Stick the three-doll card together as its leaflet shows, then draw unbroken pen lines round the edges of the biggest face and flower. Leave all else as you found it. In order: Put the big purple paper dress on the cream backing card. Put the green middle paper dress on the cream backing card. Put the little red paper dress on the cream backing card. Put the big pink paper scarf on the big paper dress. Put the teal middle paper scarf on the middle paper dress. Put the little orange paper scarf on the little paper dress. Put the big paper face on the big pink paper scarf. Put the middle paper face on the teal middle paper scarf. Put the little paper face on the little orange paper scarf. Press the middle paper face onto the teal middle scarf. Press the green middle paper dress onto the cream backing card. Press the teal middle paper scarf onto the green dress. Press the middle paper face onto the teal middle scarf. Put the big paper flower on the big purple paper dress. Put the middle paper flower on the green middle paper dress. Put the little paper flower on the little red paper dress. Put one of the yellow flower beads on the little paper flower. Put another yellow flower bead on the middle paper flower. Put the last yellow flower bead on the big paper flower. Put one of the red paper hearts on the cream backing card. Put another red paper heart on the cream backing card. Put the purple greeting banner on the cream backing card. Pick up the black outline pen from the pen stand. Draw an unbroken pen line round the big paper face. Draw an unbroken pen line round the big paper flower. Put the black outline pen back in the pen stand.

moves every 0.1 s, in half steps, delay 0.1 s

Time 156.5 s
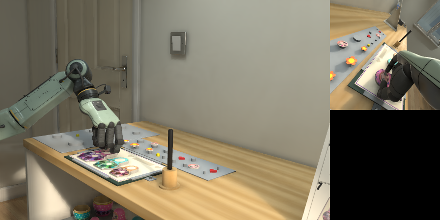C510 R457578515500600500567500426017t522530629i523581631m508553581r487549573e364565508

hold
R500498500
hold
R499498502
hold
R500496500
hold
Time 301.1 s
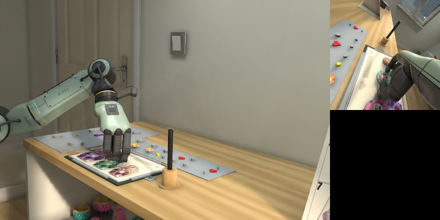C510 R468578496498600503537503407018t522530629i523582631m508552587r487548578e379558504

hold
Rm500500501
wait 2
R499496502
R499492502
R500490500
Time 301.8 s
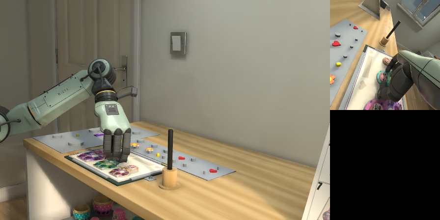C510 R468577497498600503537503407018t522530629i523582631m508552589r487549579e379558505

R500488500
R499486502
R500486504
R503490512500496500500
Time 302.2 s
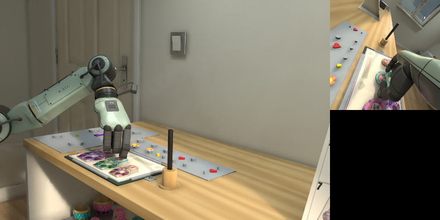C510 R468575497498600503537503407018t522530629i523582631m508552589r487549579e380557505

R505494522500492500500
R506496534500488500500
R508500544501484498500
R511502550499480497500
